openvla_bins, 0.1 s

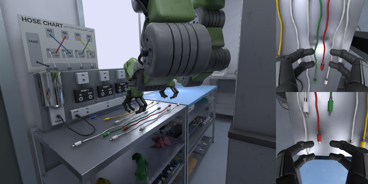R 238 49 1064, 5 98 17, -80 -6 60, 36, tips 19 -26 131, 18 26 131, -18 26 131, -18 -26 131. L -16 115 767, 5 98 17, 80 6 -59, 36, tips 18 26 131, 18 -26 131, -18 -26 131, -18 26 131. Base. Camera 1163, -5 -98 -18

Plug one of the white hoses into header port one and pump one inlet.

127 128 127 129 128 127 72 128 128 128 128 128 128 128 128 128 128 128 128 127 128 127 129 128 128 74 128 128 128 128 128 128 128 128 128 128 128 128 128 129 128
